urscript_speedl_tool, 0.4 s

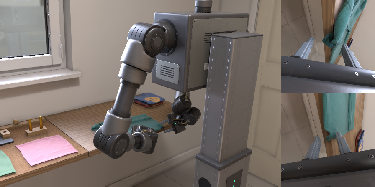R 152 687 1532, -60 57 57, -41 -82 39, 40. L -16 689 1385, -24 51 83, -14 -86 49, 71. Base. Camera 697, 1 31 95, 100 -3 0

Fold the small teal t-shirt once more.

speedl(in_tool([-0.001, 0.007, 0.018, 0.00, -0.02, 0.01]), a=5) # right
rq_move(162) # right
speedl(in_tool([0.003, 0.012, 0.021, -0.02, 0.04, -0.04]), a=5) # left
rq_move(89) # left
set_base([0.000, 0.000, 0.000])
